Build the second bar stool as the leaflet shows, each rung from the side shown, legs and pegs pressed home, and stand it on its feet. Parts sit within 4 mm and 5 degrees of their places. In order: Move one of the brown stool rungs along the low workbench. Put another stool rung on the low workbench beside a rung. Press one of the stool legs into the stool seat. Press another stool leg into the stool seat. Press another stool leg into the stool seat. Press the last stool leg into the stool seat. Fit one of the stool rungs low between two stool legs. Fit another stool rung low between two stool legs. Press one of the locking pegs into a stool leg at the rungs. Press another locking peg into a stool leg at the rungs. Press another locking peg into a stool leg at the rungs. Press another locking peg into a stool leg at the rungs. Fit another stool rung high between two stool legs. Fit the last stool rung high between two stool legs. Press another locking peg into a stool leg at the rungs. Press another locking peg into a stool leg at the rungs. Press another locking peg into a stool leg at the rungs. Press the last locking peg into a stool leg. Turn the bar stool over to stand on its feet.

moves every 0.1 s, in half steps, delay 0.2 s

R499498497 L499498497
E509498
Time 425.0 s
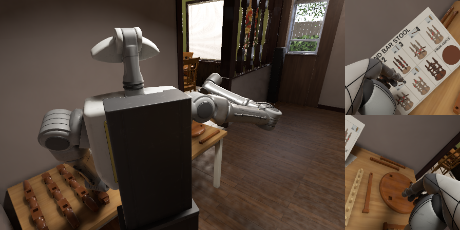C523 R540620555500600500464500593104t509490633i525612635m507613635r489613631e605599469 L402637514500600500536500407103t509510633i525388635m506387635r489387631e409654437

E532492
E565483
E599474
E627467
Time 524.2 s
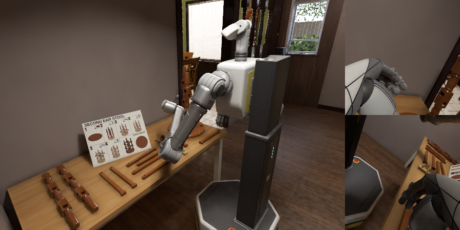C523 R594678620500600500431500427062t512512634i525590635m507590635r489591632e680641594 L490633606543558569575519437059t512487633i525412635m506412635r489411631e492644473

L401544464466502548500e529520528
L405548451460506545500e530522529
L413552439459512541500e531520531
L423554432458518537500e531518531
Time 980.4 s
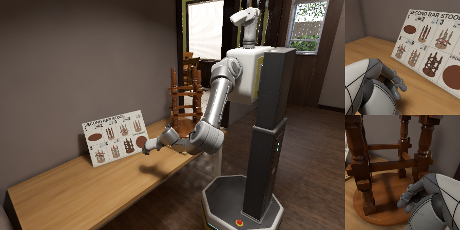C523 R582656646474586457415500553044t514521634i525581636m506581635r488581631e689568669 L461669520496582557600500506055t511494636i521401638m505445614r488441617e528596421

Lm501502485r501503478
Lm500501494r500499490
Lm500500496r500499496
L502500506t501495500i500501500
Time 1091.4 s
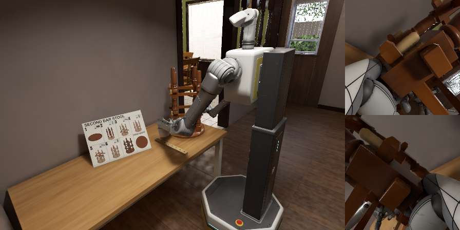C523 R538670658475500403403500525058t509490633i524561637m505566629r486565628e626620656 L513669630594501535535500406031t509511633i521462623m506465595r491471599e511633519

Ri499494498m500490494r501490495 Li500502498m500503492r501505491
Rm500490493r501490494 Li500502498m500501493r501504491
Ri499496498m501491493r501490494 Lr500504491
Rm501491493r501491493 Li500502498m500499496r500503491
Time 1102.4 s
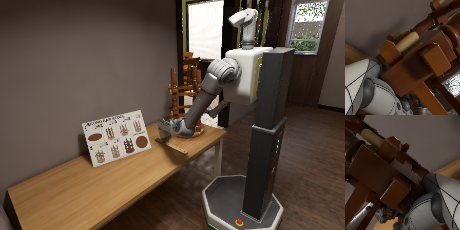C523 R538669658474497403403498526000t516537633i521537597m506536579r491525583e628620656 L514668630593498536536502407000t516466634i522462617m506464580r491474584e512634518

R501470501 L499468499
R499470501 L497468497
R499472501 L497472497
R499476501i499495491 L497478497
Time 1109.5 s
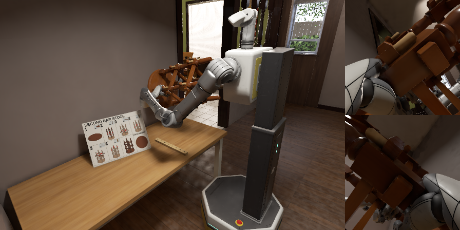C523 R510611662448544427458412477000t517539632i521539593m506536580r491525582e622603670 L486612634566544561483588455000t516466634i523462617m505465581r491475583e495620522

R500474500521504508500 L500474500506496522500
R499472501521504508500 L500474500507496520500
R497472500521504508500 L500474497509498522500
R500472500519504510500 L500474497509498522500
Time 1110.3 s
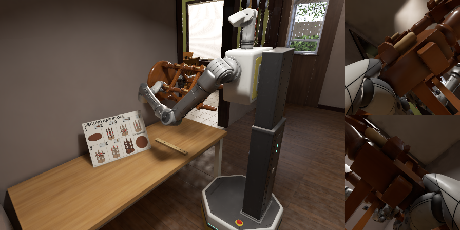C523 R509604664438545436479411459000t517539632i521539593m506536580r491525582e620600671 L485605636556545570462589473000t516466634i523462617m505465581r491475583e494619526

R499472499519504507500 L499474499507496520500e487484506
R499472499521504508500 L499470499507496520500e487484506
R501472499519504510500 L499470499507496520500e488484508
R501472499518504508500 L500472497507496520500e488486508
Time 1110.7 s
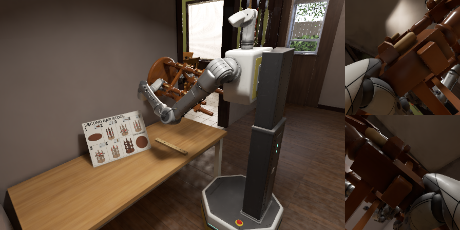C523 R508600665432544441490415449000t517539632i521539593m506536580r491525582e619599672 L484601637550543575451586484000t516466634i523462617m505465581r491475583e493617528

R501470499518504508500 L500474497506498519500e487486506
R501472499518504508500 L500474497506498519500i501504497e487486506
R499472499518504508500 L497474497506496519500e487486506
R500472497518504508500 L499474496507496520500i501503497e490486504
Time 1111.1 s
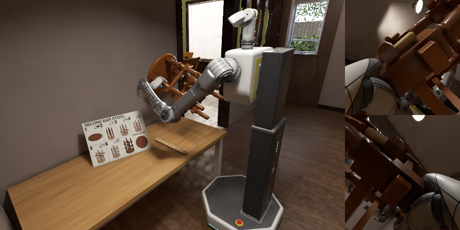C523 R508597665428542445498419441000t517539632i521539593m506536580r491525582e619598673 L483597637546541578443581491000t516466634i523462617m505465581r491475583e492616529

R503472495516504510500 L502474493509496519500e490488501
R506474492516504510500 L506476492507496517500i501503497e493492498
R509476489516504510500 L509478489506498519500e495494497
R508478488516504510500 L511480488506498519500e495496497
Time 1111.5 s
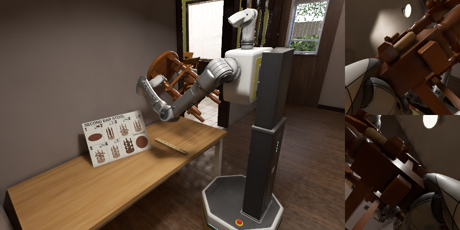C523 R507593666423539449507425434000t517539632i521539593m506536580r491525582e619597673 L482594638541538583434575499000t516465634i523461616m506465581r491475583e491615530

R508480488516504510500 L512480487507498517500e496498496
R511480488518504508500 L512482487507496517500e496498493
R512480487516502510500 L513482488507496517500e498498494
R514482485515502508500 L515482487507498517500i501503497e498498494
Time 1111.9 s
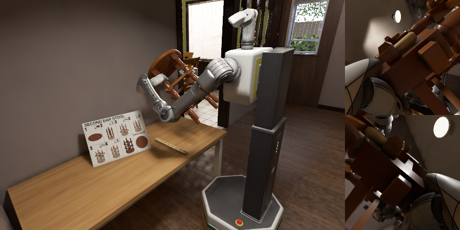C523 R508591664419535453515434426000t517539632i521539593m506536580r491525582e621597674 L484592636537534586426567506000t516464633i523460616m506465581r491475583e492616529

R515484484515504508500 L515484487507498517500e498500494
R515482484516504510500 L515484487507498517500e499500493
R514482482516504510500 L518484487507498517500i501503497e499500493
R511482482515504508500 L515484487507498517500e499500493
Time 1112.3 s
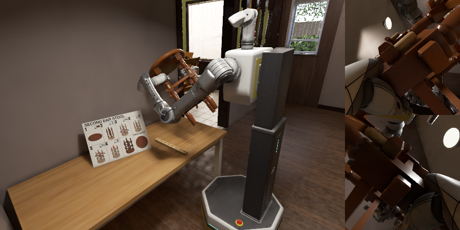C523 R510589662415530456521444420000t517539632i521539593m506536580r491525582e624598674 L486590634534529590419557512000t516464633i523460615m506465581r491475583e493617527

R511482482514502509500 L514486485507498517500e499502493
R510482484514502509500 L513486488507498517500e499500493
R510484484515502508500 L513486488507498517500e499500493
R511484485516504510500 L515484487506498516500i501503497e500500494
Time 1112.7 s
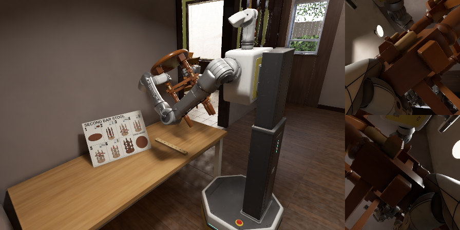C523 R513586660412524459528457414000t517539632i521539593m506536580r491525582e626598674 L488588632530522593412544518000t516463633i523459615m506464581r491475583e494619526

R512486484515504511500 L515486487506498516500e502502493
R512488484514502509500 L516486488507498517500e502502493
R512488484514502509500 L516488488507498517500e501502492
R512488487514502509500 L513490488507498517500i501503497e502502493
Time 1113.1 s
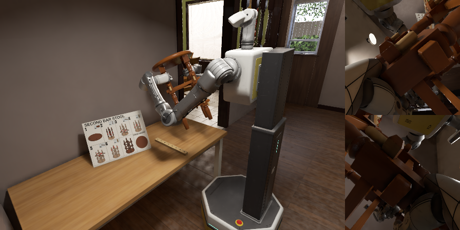C523 R515585658410518461532469411000t517539632i521539593m506536580r491525582e629599673 L490586630528517595408532522000t517462633i523459614m506464581r491475583e495620525

R512492484514502509500 L512492489506498516500e502502493
R514494482514502509500 L513494488508498515500e503504492
R514498482515502511500 L515496487509498516500e505506490
R513498481515502511500 L515498487509498516500e505506490
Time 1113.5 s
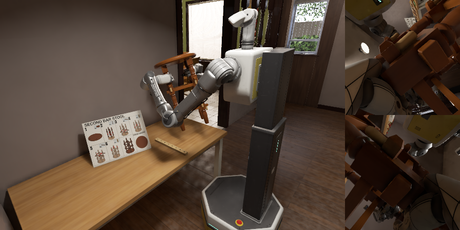C523 R517585656408512462535482408000t517540632i521539593m506536580r491525582e631601673 L492586628526510596405519524000t517461633i523458614m506464581r491475583e496622523

R513500481514502509500 L515500487506500516500e505506490
R511500482512502508500 L514500485505500514500e505506490
R510500484511502506500 L513498488505498512500e505506490
R509498486510502505500 L512498489504498510500e505506490
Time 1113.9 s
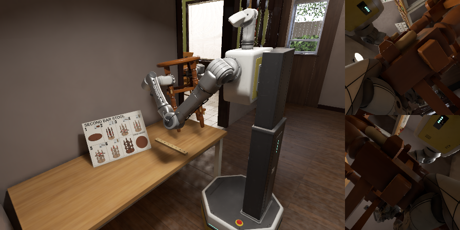C523 R519586654407505463536494407000t517540632i521539593m506536580r491525582e634603671 L494587626526504597403505525000t517460633i523458614m506464581r491475583e498624521

R508496488508502503500 L512498489501500507500e503504495
R506496489506502500500 L509496492500500506500e502502496
R506496492504502499500 L506496498498500504500e499498499
L504496499e497498500
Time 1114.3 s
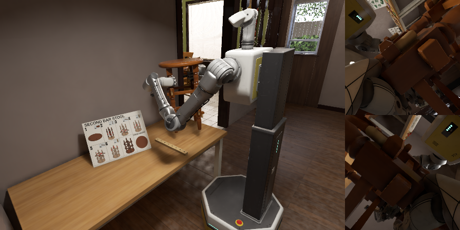C523 R521587652407502464536502407000t517540632i521539593m506536580r491525582e636604670 L496588624526501597403499526000t517460633i523458614m506464581r491475583e500625519

Le497496500
L503492497494498500500e496496498
Le496496498
hold
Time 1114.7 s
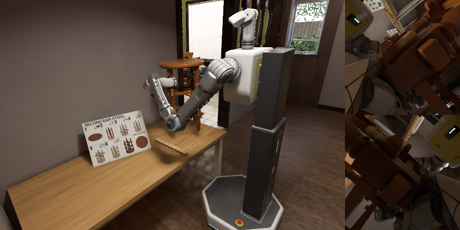C523 R521587652407501464536503407000t517540632i521540593m506536580r491525582e637605670 L496588624526500597403497526000t517460633i523458614m506464581r491475583e500626519

hold
R502494493 L504496496
R501496492502500496500 L506498498
R499502493 L504502496
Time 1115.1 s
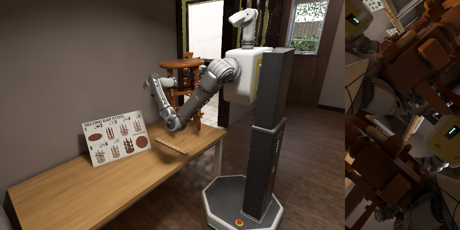C523 R521587652407501464536503407000t517540632i521540593m506536580r491525582e637604670 L496588624525499597403496525000t517460633i523458614m506464581r491475583e500626519

R500504494500502497500 L504504496496500501500
R500508494500502497500 L503510497
R502510496 L503512500496498501500
R502514496503502497500 L504514499496498501500
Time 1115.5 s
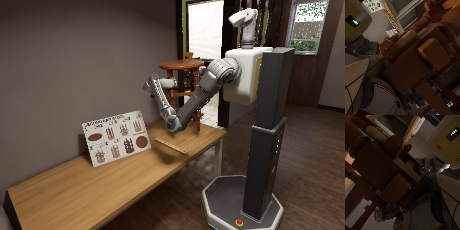C523 R521590652407500464536504407000t517540632i521540593m506536580r491525582e637606669 L496591624526499597403495526000t517460633i523458614m506464581r491475583e501626519

R503514495 L506512498
R502514493501500499500 L504514496496500504500
R499514493 L503516497
R499514493 L503516497
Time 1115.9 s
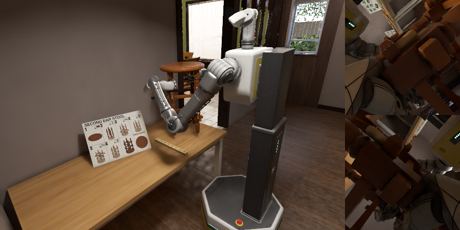C523 R521595652407499464536506407000t517540632i521540593m506536580r491525582e637607668 L496596624526499597404493526000t517460633i523458614m506464581r491475583e502628518

R499514493503502497500 L503514497496498501500
R499512493 L503512497
R500512494 L504512499496498501500
R500508494 L504510499
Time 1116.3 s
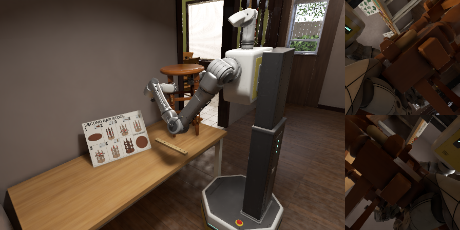C523 R521599652407498464536508407000t517540632i521540593m506536580r491525582e637609667 L496600624525498597404492525000t517460633i523458613m506464581r491475583e504629517

R500506494 L503508497
R500502494 L503502497
R502500493 L503500497
hold
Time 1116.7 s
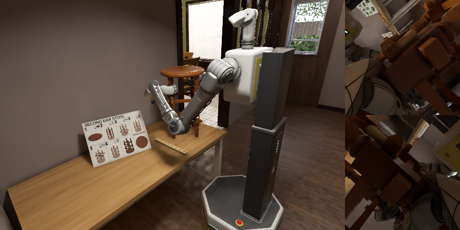C523 R521602652407498464536508407000t517540632i521540593m506536580r491525582e637610666 L496603624525498597404491525000t517460633i523458613m506464581r491475583e505630516

hold
hold
R500494494 L503494497
R500498494 L503498497
R500500494 L504500499
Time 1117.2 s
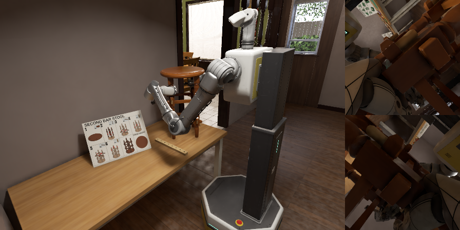C523 R521603652407498464536508407000t517540632i521540593m506536580r491525582e637611666 L496603624525498597404491525000t517460633i523458613m506464581r491475583e505630516

R503500495 L506500498
R503498495 L504498496
R502498493 L504496496
L503496497
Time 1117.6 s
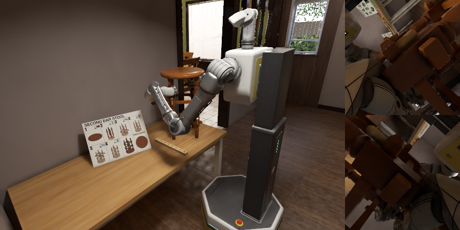C523 R521604652407498464536508407000t517540632i521540593m506536580r491525582e637611665 L496605624525498597404492525000t517460633i523458613m506464581r491475583e505630516

R502494493
R500494494
R499496496 L503496497
R498496494
R499496493 L501496499
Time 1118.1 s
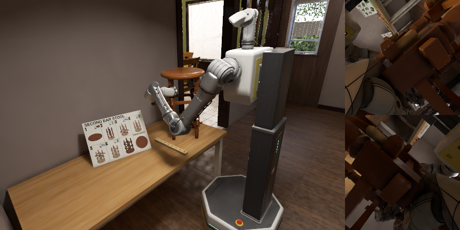C523 R521605652407498464536508407000t517540632i521540593m506536580r491525582e637611665 L496605624525498597404491525000t517460633i523458613m506464581r491475583e505630516

R499498493 L501496499
R499498493 L501498499
R499498493
R498500494 L501500499
L501502499
R498500494
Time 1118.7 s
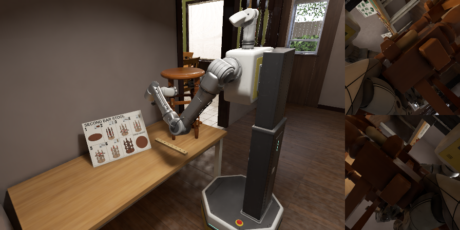C523 R521605652407499464536508407000t517540632i521540593m506536580r491524582e637611665 L496605624525499597404491525000t517460633i523458613m506464581r491475583e505630516

R500492497507502496500 L500492497495498507500
hold
hold
Lr500501498
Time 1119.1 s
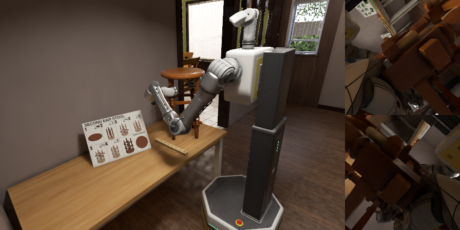C523 R521605652407500464536511407000t517540632i521540593m506536580r491524581e637610666 L496605624525501597404488525000t517460633i523458613m506464581r491475583e504629516

Lr500501497
Lr500501496
R500494494
R500496494 L502496496r500501497
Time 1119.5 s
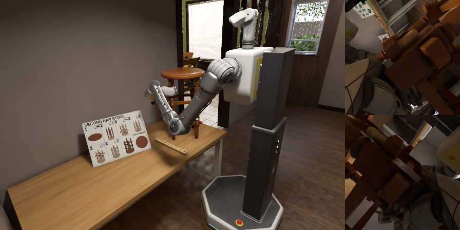C523 R521605652407500464536511407000t517540632i521540593m506536580r491524581e638610666 L496605624524501597404488524000t517460633i523458613m506464581r491475581e505630515

R500498494 L502498496
R500500494
R500502494 L502500496
hold
L500500497
hold
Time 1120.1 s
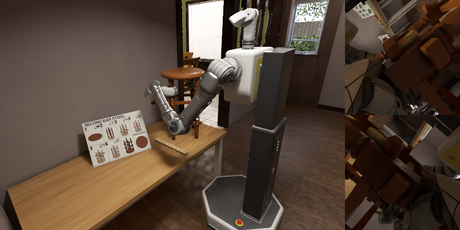C523 R521605652407501464536511407000t517540632i521540593m506536580r491524581e637610666 L496606624525502597404488525000t517460633i523458613m506464581r491475580e504629515

hold
R500506494493500504500t502512497i499497496m500499496r500499498 L500504497506500492500t502487496i501503498m500501497r500501499
Rt501503500i500499499m500500499r500500499 Lt501496499i500501499m500500499r500500499
R499506496497500500500t500499500i500499500m500500499r500501500 L500506497503500495500t500501500i500499500m501500500r500499500
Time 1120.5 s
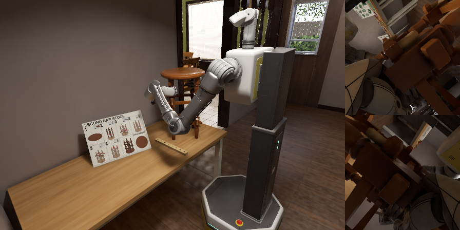C523 R522605652407499463536509407000t517540632i521540593m506536580r491524581e637610666 L496606624525500597404490525000t517460632i523458613m505464581r491475581e504629516

Ri500501500m500501500 Lm500499500
R499506496t500501500 L500504497t500500501i500499501
Ri500501500r500500501 Li500499501m500499500r500499500
Rt497484504i502512522m500506520r498510520 Lt497517504i498486511m500493520r499493517
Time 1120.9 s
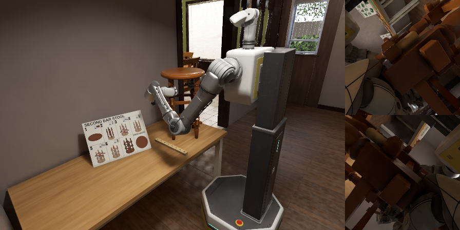C523 R522605652407500463537509407000t516536633i521541593m506536581r491525582e637610666 L496606624525501597404491525000t516463633i523457614m505464582r491474581e505630516

Rt494465503i504532539m500532546r497531539 L500502497t494535502i497469517m500467544r497465542
Rt493454498i506559537m500555549r497560544 Lt493546498i498463518m501445548r498438546
Rt494457492i502562518m501549531r499547527 Lt494541493i502458512m501452531r499446529
Rt497478494i500557496m501540510r500534510 Lt497518496i503459504m501461511r501463509
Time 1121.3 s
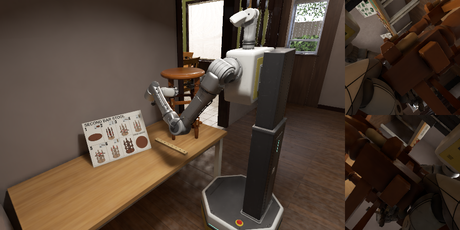C523 R522605652407500463536509407045t511506637i525571631m505563625r488554621e637611666 L496606624525500597404491525045t511494636i520429631m505436624r488443622e505630516

Rt500497499i498522497m501522502r501519502 Lt500503499i505460496m501477502r501480501
Rt501506502i499501501m500518501r500526502 Li506476494m500481500r500478501
Rm500512500r500521501 Li506486494m500488500r500485500
Ri500493503m500507500 Li504495497r500491500
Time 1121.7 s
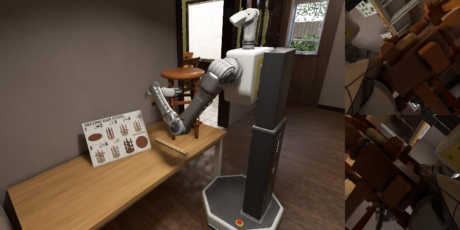C523 R522605652407499464536509407104t508488632i525619632m507605635r489596632e637611665 L496606624525500597404491525103t509511633i525381632m507394635r489400631e505630516

Rr500508499 Li502496498r500494500
Rm500501500 Li501499499m500499500
Li499500500
Li499501500
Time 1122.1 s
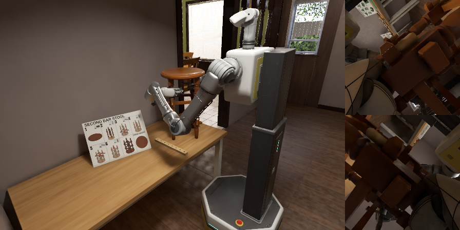C523 R522605652407499464536509407104t509490633i525612635m506612635r488612631e637611665 L496606624525500597404491525103t509510633i528381632m506388635r489388631e505630516

Li498500500
Li498501500
hold
Li499500500
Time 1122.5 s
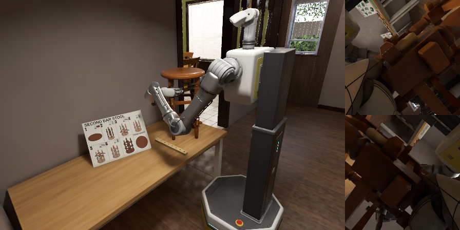C523 R522605652407499464536509407104t509490633i525612635m506612635r488613631e637611665 L496606624525500597403491525103t509510633i526386634m506388635r489387631e505630516

hold
hold
hold
hold
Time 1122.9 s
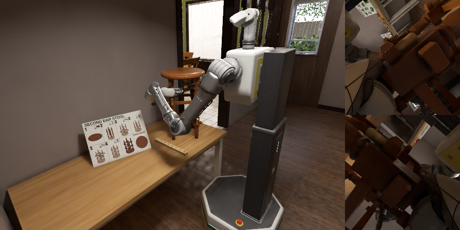C523 R522605652407499464536509407104t509490633i525612635m506612635r488613631e637611665 L496606624525500597404491525103t509510633i525386634m506388635r489387631e505630516

hold
hold
Li499499500
hold
hold
Li500501500
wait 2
R501502499 L499496496
R506498500 L496494490i501501500
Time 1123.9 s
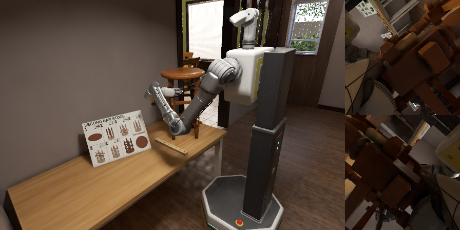C523 R522605652407499464536509407104t509490633i525612635m506612635r488613631e637611665 L496606624525500597404491525103t509510633i524387634m506388635r489387631e505630516

R512498505 L495494483
R519498507 L496492477
R522498507 L497494473i500499500
R525498507500500500500 L496496471i500500501
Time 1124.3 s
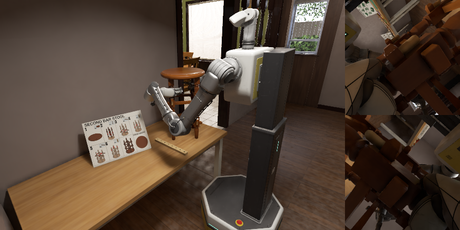C523 R524605653407499464536508407104t509490633i525612635m506612635r488613631e639611666 L495605621525499597403491525103t509510633i525388634m506388635r489387631e505630514

R536498511 L492498461i500500501
R546498513 L489498451
R554498516 L487500442
R558498518 L487502440i500499500
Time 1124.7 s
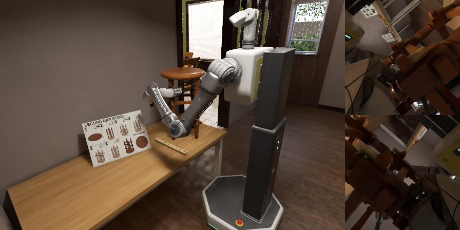C523 R531605656407499464536508407104t509490633i525612635m506612635r488613631e645610666 L493605614525499597403491525103t509510633i525388635m506388635r489387631e505631508

R561498521 L487500437
R563502519 L487500437
R564504518 L487500437
R564504512 L491504439
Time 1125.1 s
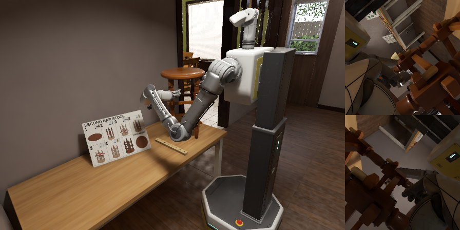C523 R543605660407499464536508407104t509490633i525612635m506612635r488613631e656608665 L491605601525499597403491524103t509510633i525388635m506388635r489387631e505631498

R560504508 L495504437
R561504505 L500504436
R559506501 L501504438
R561508500 L502504439
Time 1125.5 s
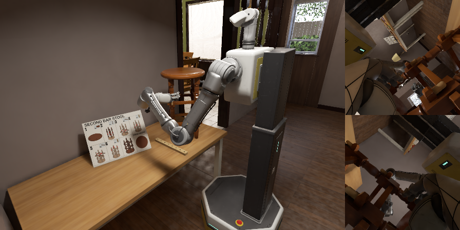C523 R556606663407499464536508407104t509490633i525612635m506612635r488613631e667606663 L489606588525499597403491524103t509510633i525388635m506388635r489387631e508632488

R561510497 L505506437
R561510497 L508506437
R555508496 L508506442
R546504497 L507504454
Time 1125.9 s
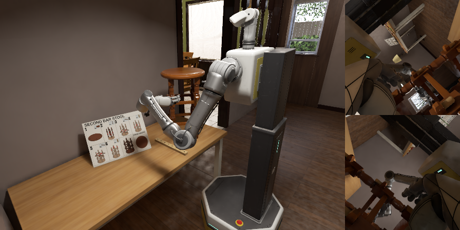C523 R571609662407499464536508407104t509490633i525612635m506612635r488613631e677604659 L490608574525499597403491524103t509510633i525388635m506388635r489387631e512632478

R533502498 L505504466
R523500499 L504504475
R511500498
hold
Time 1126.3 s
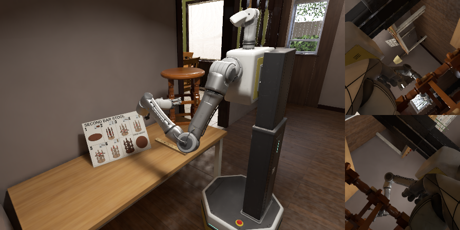C523 R577609662407499464536508407104t509490633i525612635m506612635r488613631e683602657 L491609568525499597403491525103t509510633i525388635m506388635r489387631e515632473

hold
L500498497
hold
R503498497
L503500497
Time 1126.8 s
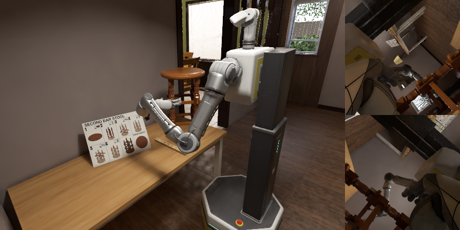C523 R577609662407499464536508407104t509490633i525612635m506612635r488613631e683602657 L491609567525499597404491525103t509510633i525388635m506388635r489387631e515632472

hold
hold
hold
hold
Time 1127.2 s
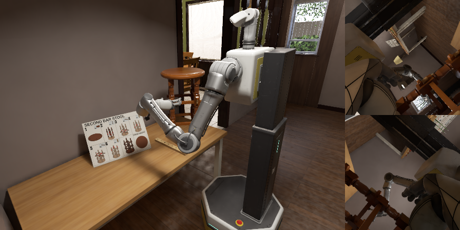C523 R577609662407499464536508407104t509490633i525612635m506612635r488613631e683602657 L491609567525499597404491525103t509510633i525388635m506388635r489387631e515632472

hold
hold
hold
hold
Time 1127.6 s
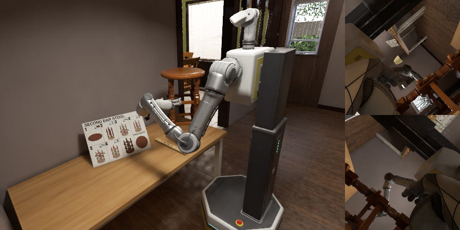C523 R577609662407499464536508407104t509490633i525612635m506612635r488613631e683602657 L491609567525499597404491525103t509510633i525388635m506388635r489387631e515632472

hold
hold
